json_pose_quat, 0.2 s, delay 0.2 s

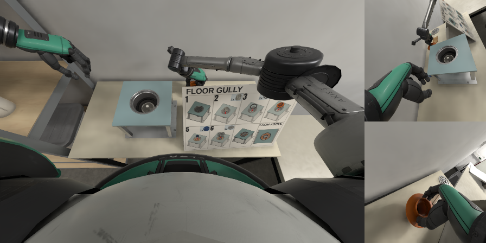R 539 -67 69, 0 0 -100, 42 -91 0, 51, tips 15 14 124, 24 79 125, 6 80 125, -10 40 62, -21 39 56. L 401 342 274, 0 0 -100, -49 87 0, 18, tips 15 -30 125, 24 -63 125, 7 -63 126, -10 -40 66, -22 -39 59. Base. Head 0 62. Camera 82 0 572, 43 0 -90, 0 -100 0
{"right": {"position": [0.539, -0.067, 0.069], "rotation": [0.002, 0.976, 0.217, 0.002], "gripper": 0.051, "thumb": [0.015, 0.014, 0.124], "index": [0.024, 0.079, 0.125], "middle": [0.006, 0.080, 0.125], "ring": [-0.010, 0.040, 0.062], "little": [-0.021, 0.039, 0.056]}, "left": {"position": [0.401, 0.342, 0.274], "rotation": [0.001, -0.256, 0.967, 0.000], "gripper": 0.018, "thumb": [0.015, -0.030, 0.125], "index": [0.024, -0.063, 0.125], "middle": [0.007, -0.063, 0.126], "ring": [-0.010, -0.040, 0.066], "little": [-0.022, -0.039, 0.059]}, "base": [0.000, 0.000, 0.000], "head": [0.000, 1.080]}

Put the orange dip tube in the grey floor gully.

{"right": {"position": [0.539, -0.067, 0.073], "gripper": 0.036, "thumb": [0.015, 0.025, 0.123], "index": [0.024, 0.072, 0.124], "middle": [0.006, 0.073, 0.124], "ring": [-0.010, 0.040, 0.058], "little": [-0.021, 0.040, 0.053]}, "left": {"index": [0.024, -0.064, 0.125], "little": [-0.021, -0.039, 0.059]}, "head": [0.001, 1.079]}
